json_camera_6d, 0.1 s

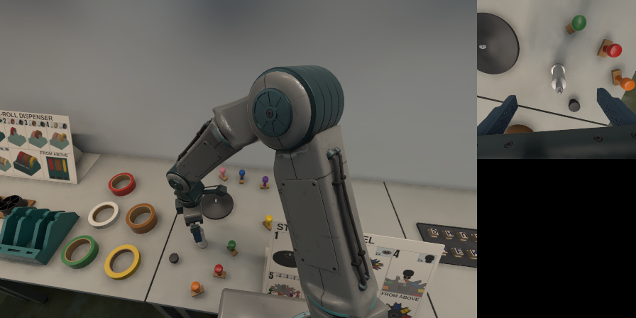R -132 195 721, 0 70 71, 21 69 -69, 110. Base. Camera 813, 0 -70 -71
{"arm": {"position": [-0.132, 0.195, 0.721], "rotation": [0.977, -0.149, 0.151, 0.212, 0.694, -0.688], "gripper": 0.110}, "base": [0.000, 0.000, 0.000]}

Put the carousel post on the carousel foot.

{"arm": {"position": [-0.131, 0.197, 0.723], "rotation": [0.977, -0.148, 0.151, 0.211, 0.694, -0.688], "gripper": 0.070}, "base": [0.000, 0.000, 0.000]}
